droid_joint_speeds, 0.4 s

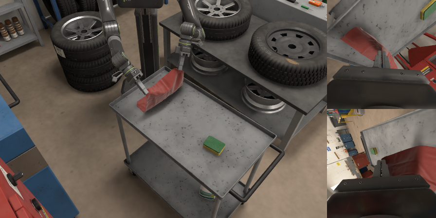R joints 60 -8 39 35 -51 54, 769 95 969, 51 63 -58, -45 -38 -81, 2. L joints 25 23 111 31 -100 118, 581 266 973, 52 -17 -84, 85 22 48, 2. Torso joints 746. Camera 1772 280 2001, -65 -6 -76, -6 100 -3

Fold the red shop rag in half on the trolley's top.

[0.04, 0.00, -0.36, 0.20, 0.27, -0.27, 1.00, -0.13, -0.08, -0.11, -0.12, 0.21, -0.12, 0.96, 0.001]
